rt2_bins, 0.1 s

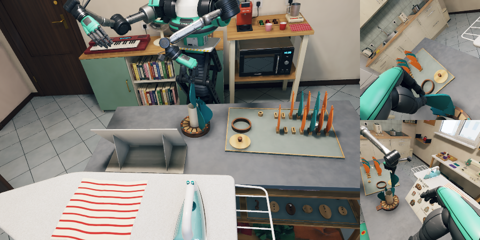R 533 -213 1338, -34 26 -90, 59 81 1, 96, tips 15 -12 123, 21 106 124, 4 106 125, -13 107 122, -28 104 102. L 494 216 1140, -1 7 -100, 13 -99 -7, 0, tips 15 -38 125, 16 -53 126, 7 -44 67, -10 -41 59, -22 -41 54. Base. Camera 1414 710 1764, -65 -42 -63, -45 88 -13

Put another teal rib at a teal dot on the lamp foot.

0 128 128 128 128 128 128 0 128 128 128 128 128 128 128 128 128 128 128 128 128 128 128 130 122 128 128 126 127 254 128 128 128 128 128 128 128 128 128 128 128 128 128 128 128 128 128 128
